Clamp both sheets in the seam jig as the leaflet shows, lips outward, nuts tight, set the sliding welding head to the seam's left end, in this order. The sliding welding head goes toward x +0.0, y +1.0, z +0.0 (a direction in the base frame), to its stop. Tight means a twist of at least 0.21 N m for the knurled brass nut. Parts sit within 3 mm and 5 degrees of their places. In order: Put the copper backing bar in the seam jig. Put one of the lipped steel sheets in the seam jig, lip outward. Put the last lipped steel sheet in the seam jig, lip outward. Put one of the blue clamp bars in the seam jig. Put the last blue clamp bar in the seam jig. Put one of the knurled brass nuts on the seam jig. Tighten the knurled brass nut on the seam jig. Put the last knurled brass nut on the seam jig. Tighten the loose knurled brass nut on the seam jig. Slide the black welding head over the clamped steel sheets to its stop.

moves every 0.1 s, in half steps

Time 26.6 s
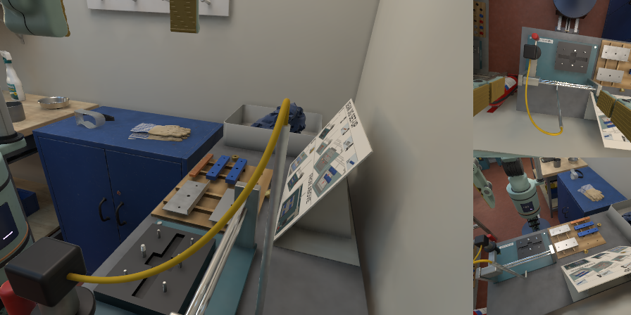C526 R476504314503600504527495596176e375397369

R500500500500500500460
R500502506500498500460
R500508517500496500460
R498518538501492501500
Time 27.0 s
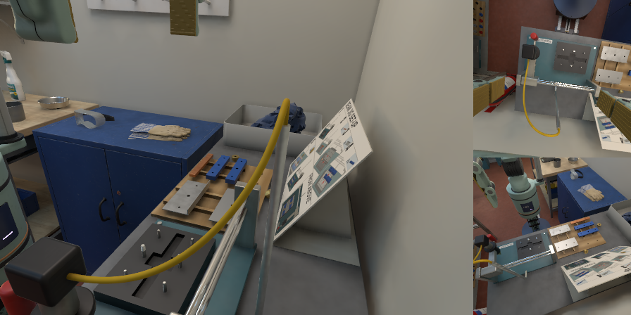C526 R476505317503600504525495597176e375397370

R498526561500486503500
R503536582500480506500
R505546599501474507460
R508552608503468508460
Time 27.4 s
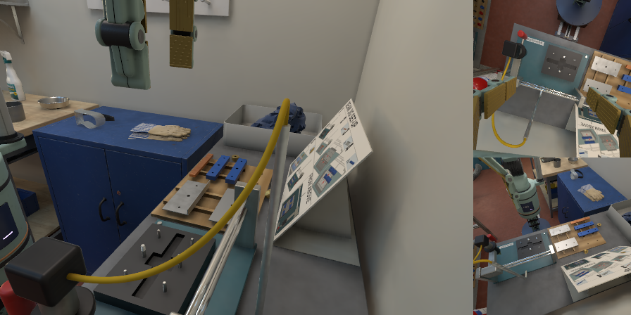C526 R477514335498600504509496600134e376396376

R504544612503464508460
R500544613501464507460
R494548610503462508460
R495552609503460508460
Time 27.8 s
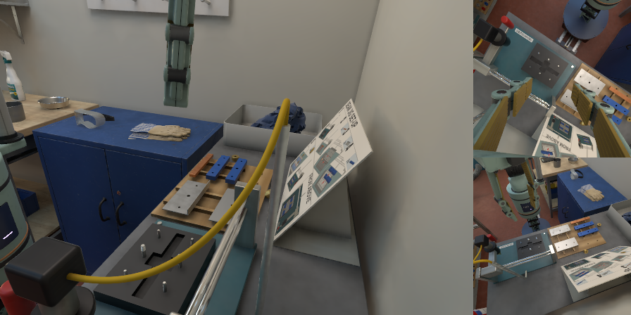C526 R477524359491600502480497598076e379396385

R504554609503458508460
R504552612501458510470
R501550609499458510500
R497550607499458507500
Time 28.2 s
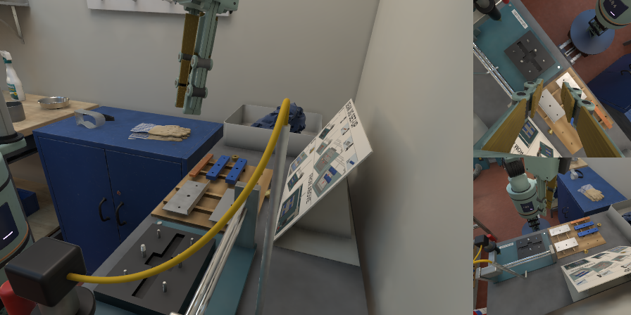C526 R478535382484599495450496587039e385399396

R498554606499458507500
R498556609499458507500
R500556613499460507500
R498556615497460506500
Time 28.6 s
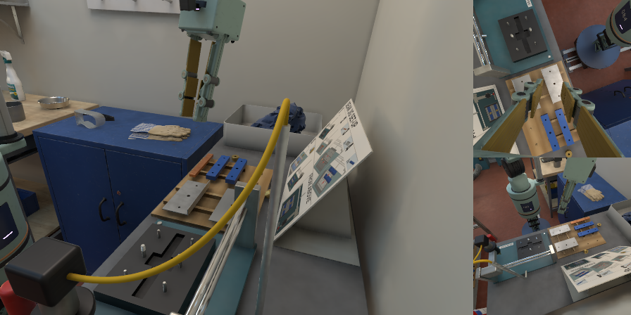C526 R478547406481597485426496567039e392402409

R504558609497462506500
R504558609497464506500
R505562607497466503500
R503564605499468501500
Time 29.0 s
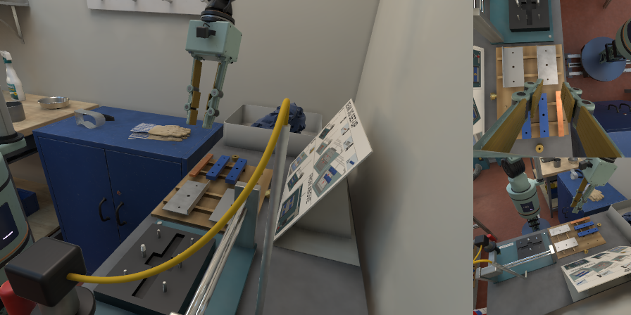C526 R479560430482595475411495545039e400408425

R498562598499470501500
R498562586500476500500
R498560572500482500500
R500548548503490500500
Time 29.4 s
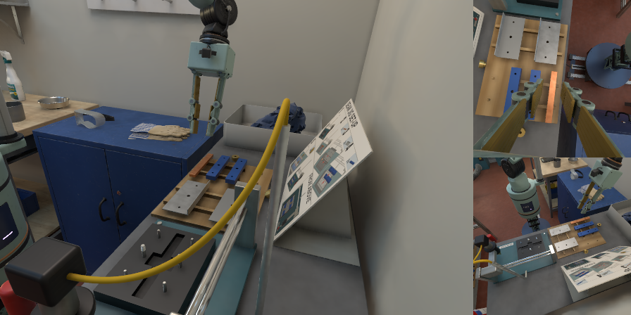C526 R478573447485594469404495529039e405415440

R501534527
R501518507
R501506501
hold
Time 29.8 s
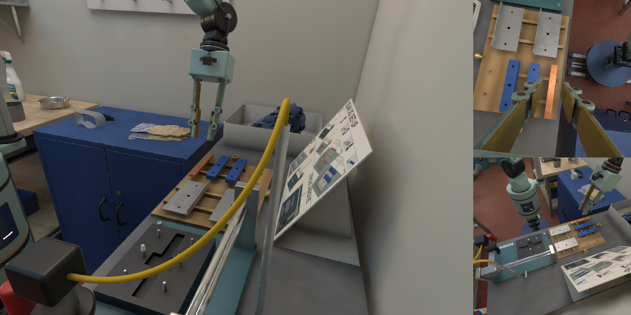C526 R479577449486594470404494528039e408418442

R500498500501500499500
R501500499
hold
R499508499
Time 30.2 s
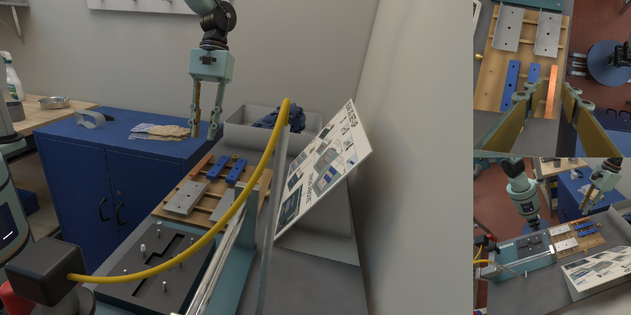C526 R479577449486595471404495528039e407417442

R499522499
R499546501
R497570503
R496580501
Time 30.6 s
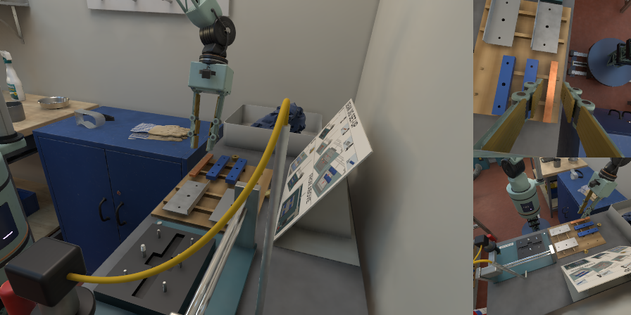C526 R478589449486594470404494529039e412421444

R499574499
R500554497
R501534499
R500514497
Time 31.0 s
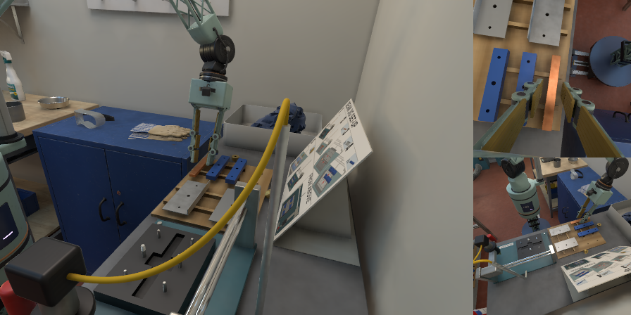C526 R478599449486594470404494529039e418428447

hold
R500500500
hold
R500500500500500500460
hold
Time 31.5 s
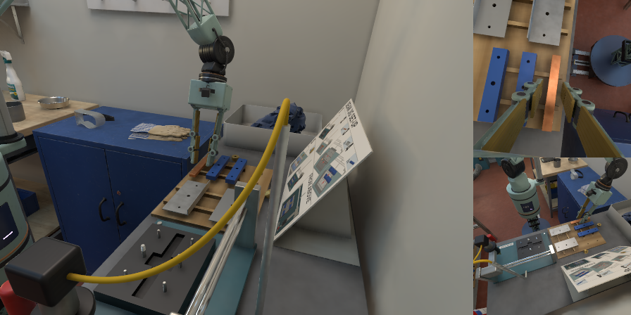C526 R478599449486594470404495528039e418428447

hold
hold
hold
hold
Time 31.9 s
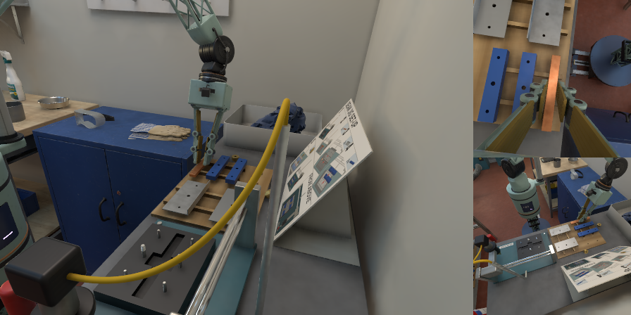C526 R478599449486594470404495528019e418428447

hold
R501494501
R503482500
R501458499
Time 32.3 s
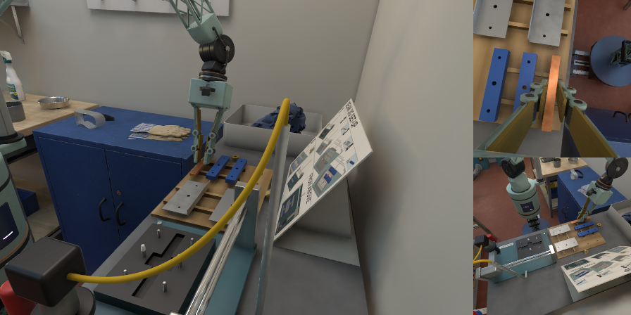C526 R478598449486594470404495528019e418427447

R499434496
R496422484
R496426467
R497450460
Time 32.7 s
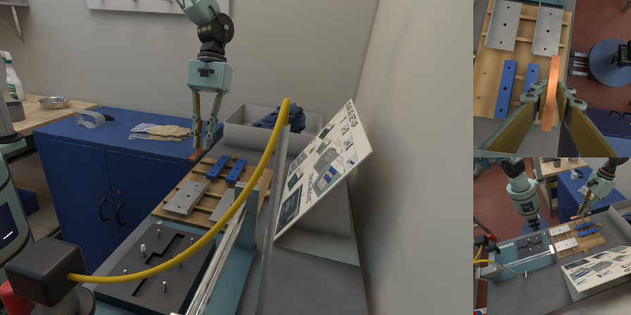C526 R478583445487595471404495528019e409418441

R499476465
R501494479
hold
hold
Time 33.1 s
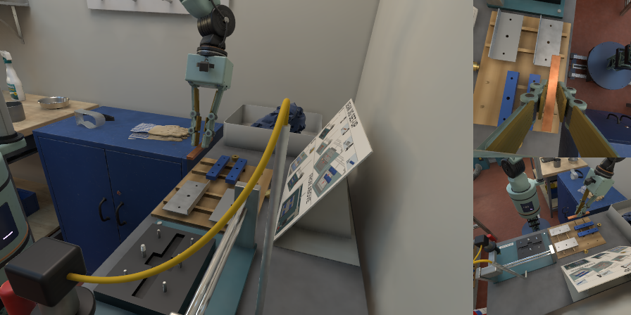C526 R478580440486595471404494529019e408417438

hold
R499498499
R499498487
R497498475
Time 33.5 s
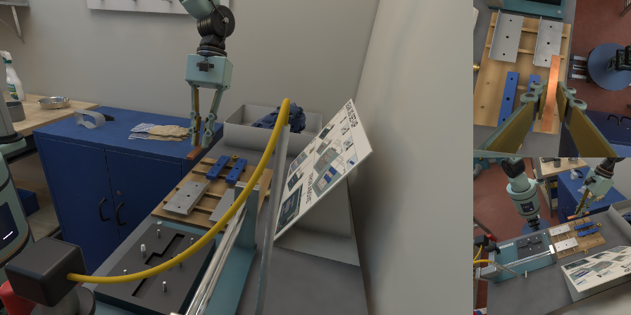C526 R478580439486594470404495528019e408417437

R496496450
R493494428
R492496404
R490496388
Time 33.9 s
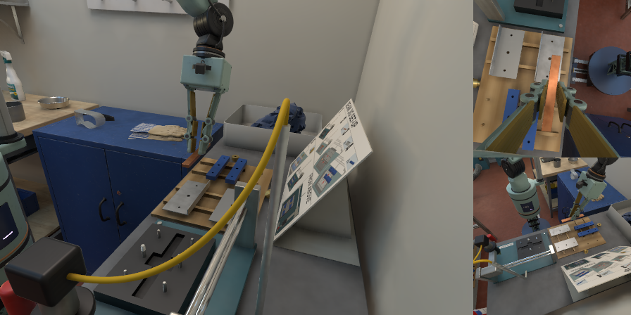C526 R476580425486595471404495528019e407414429

R492500381
R492500381
R492500384
R488496383
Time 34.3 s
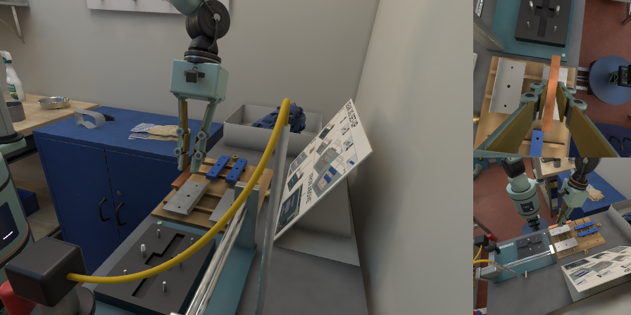C526 R475580399486595472404494528019e406411415

R490496383
R492496381
R493496380
R493492380
